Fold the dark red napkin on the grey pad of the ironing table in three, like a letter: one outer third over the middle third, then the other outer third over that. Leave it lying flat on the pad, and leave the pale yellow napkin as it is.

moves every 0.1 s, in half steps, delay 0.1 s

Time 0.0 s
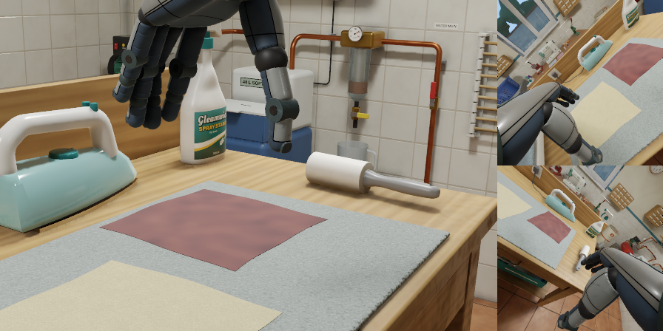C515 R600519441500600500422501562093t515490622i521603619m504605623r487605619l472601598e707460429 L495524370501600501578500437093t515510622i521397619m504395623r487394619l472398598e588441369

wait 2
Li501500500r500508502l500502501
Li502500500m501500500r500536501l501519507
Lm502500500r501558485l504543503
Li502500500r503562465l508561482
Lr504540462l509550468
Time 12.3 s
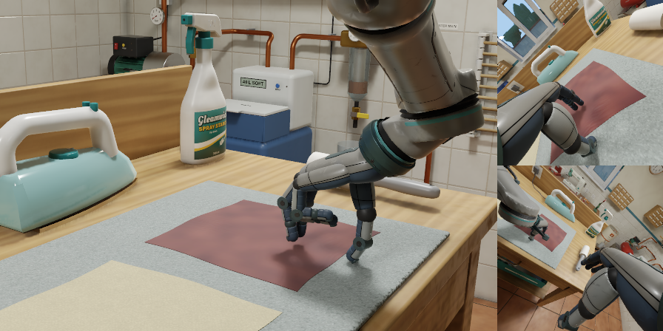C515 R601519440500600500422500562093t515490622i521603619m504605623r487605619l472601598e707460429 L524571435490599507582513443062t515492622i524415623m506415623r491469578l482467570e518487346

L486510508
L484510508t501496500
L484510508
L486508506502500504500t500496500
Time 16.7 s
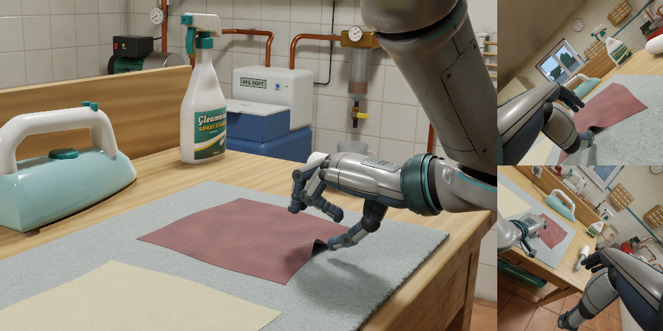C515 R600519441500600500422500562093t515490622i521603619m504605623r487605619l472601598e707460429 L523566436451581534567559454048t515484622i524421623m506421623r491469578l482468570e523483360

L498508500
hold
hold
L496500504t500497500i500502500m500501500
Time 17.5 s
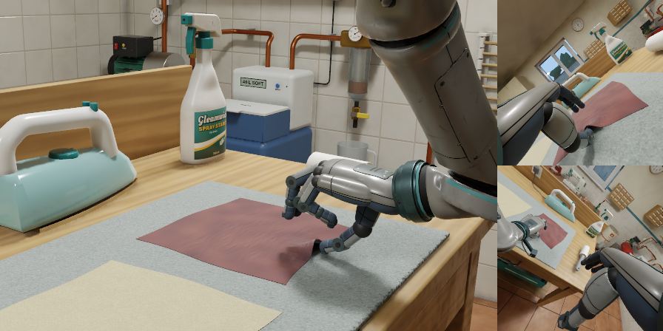C515 R600519441500600500422500562093t515490622i521603619m504605623r487605619l472601598e707460429 L521568437451581533567559454042t515480621i524423623m506422623r492469577l482468569e522484361

L488502508t500497500i500504500m500503500r500500499l501500499
L488502508t500502500i501500500m500501500r500500501l501499502
L488502508t500501500i500501500
L488502508t500501500m500501500r500500501
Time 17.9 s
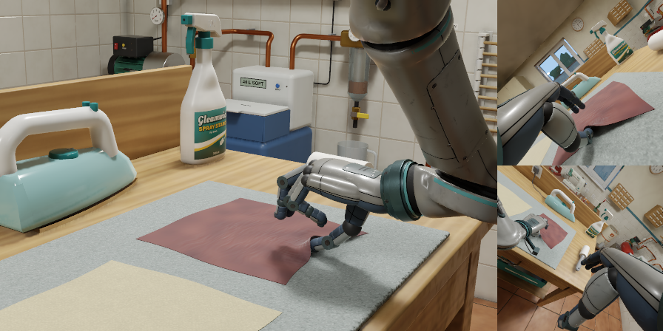C515 R600519441500600500422500562093t515490622i521603619m504605623r487605619l472601598e707460429 L518568439451581533567559454040t515479622i524425623m506424623r492469577l482468569e522485361

L490502508l500500501
L494500506
Lt500500501
hold
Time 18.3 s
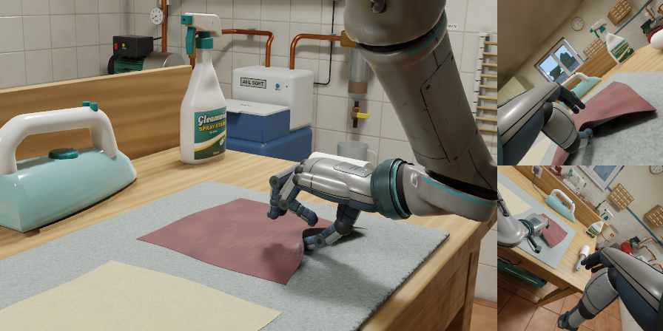C515 R600519441500600500422500562093t515490622i521603619m504605623r487605619l472601598e707460429 L517568440452581533567559454040t515480621i524425623m506425623r492469579l482468571e522485360

hold
hold
hold
L502502498498500496500t500495500i500505500m500504500
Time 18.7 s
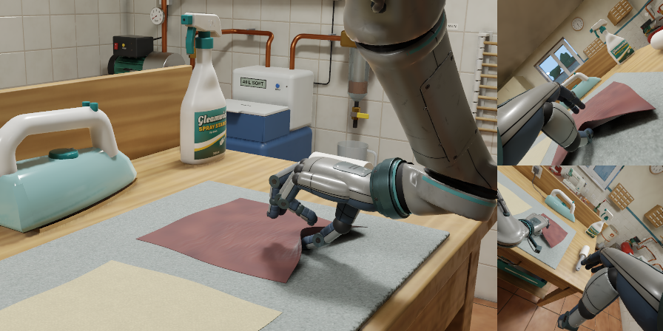C515 R600519441500600500422500562093t515490622i521603619m504605623r487605619l472601598e707460429 L516568441451581533567559454039t515479622i524425623m506425623r492469579l482468571e522485360

L504502498496500494500t500489500i500511500m500510500
L504502496494500492500t500495499i500508500m500506500
L506502496494500492500t500494498i500503499r500500498l501500499
L508504494t500496500i500505500m500504501r500500499l501500500
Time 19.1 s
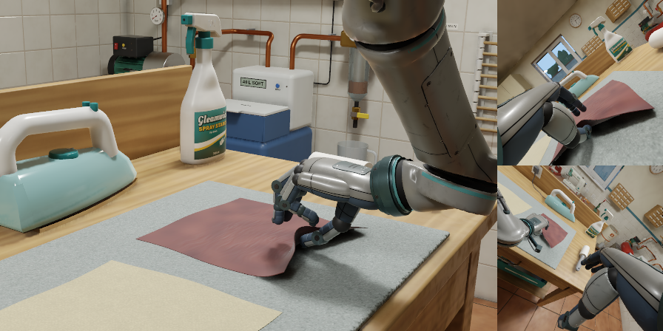C515 R600519441500600500422500562093t515490622i521603619m504605623r487605619l472601598e707460429 L517568440455583531569555453024t515472622i524434623m506433623r492469579l482468571e521485358

L510506494t500498500m500504500
L508506496t500498501i500504500m500505500
L502502498t500496500i500504499m500506499
Li500505499m500505500
